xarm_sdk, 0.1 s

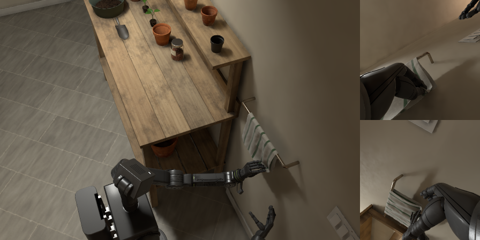R 589 -194 108, 9 96 26, 100 -9 0, 81, tips 13 -10 103, 18 89 104, 3 90 105, -11 90 102, -24 88 86. L 726 7 51, 93 -30 21, 24 6 -97, 0, tips 10 -39 103, 18 -42 105, 3 -41 107, -10 -38 102, -23 -71 92. Camera 22 -661 1623, 22 56 -80, 93 -36 0
right.set_servo_cartesian([588.5, -194.3, 108.1, -0.4, -74.9, -94.7])
right.set_gripper_position(850)
right.move_thumb(12.6, -10.4, 103.3)
right.move_index(17.7, 89.0, 104.3)
right.move_middle(3.3, 89.6, 105.3)
right.move_ring(-10.5, 89.9, 102.2)
right.move_little(-23.6, 87.9, 85.7)
left.set_servo_cartesian([725.7, 6.9, 50.7, -77.7, 7.3, -106.3])
left.set_gripper_position(0)
left.move_thumb(10.5, -38.6, 103.2)
left.move_index(18.3, -41.7, 105.4)
left.move_middle(2.6, -41.5, 107.1)
left.move_ring(-10.1, -37.9, 102.2)
left.move_little(-23.0, -70.5, 92.3)

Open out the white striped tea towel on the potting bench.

right.set_servo_cartesian([588.0, -193.7, 108.3, -0.3, -75.0, -94.8])
right.move_thumb(12.5, -10.3, 103.3)
left.set_servo_cartesian([697.3, 12.5, 104.4, -83.8, 5.5, -107.4])
left.move_thumb(18.9, -74.0, 77.3)
left.move_index(14.8, -17.9, 91.4)
left.move_middle(4.9, -26.0, 98.3)
